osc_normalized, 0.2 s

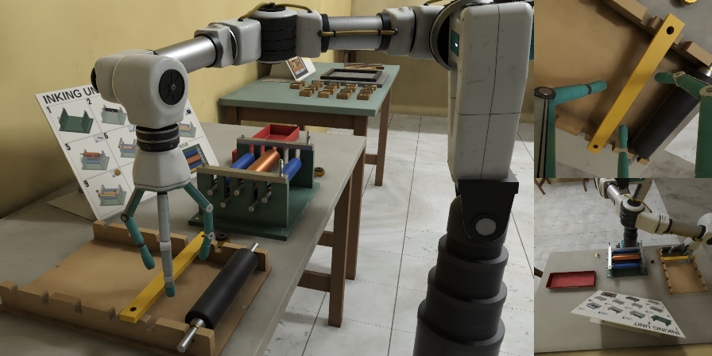R 494 268 55, 0 0 -100, -100 7 0, 92, tips 0 -36 199, 53 30 199, -52 30 200. Camera 179 836 457, 24 -90 -37, -97 -26 0

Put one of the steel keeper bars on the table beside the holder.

[-0.001, -0.001, 0.095, 0.000, 0.000, 0.000, -0.05, 0.000, 0.000, 0.000, 0.000, 0.000, 0.000, 0.000, 0.000, 0.000]
